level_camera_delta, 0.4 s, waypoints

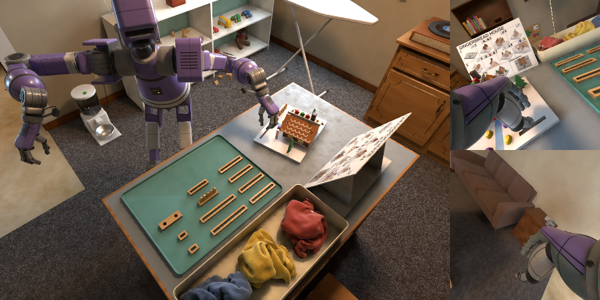R -694 814 675, 0 100 0, -41 0 -91, 34, tips 15 22 125, 24 71 126, 6 71 125, -10 40 66. L 183 915 941, -9 98 -19, -75 5 66, 21, tips 15 -28 125, 23 -64 125, 7 -65 125, -10 -40 66. Base. Camera 1816, 0 76 65, 100 1 0

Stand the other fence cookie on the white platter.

R500500500500500500499t500500500i500500500m500500500r500500499 L443500349497507503502t500501500i501498500m500499500r500500500 B500500500
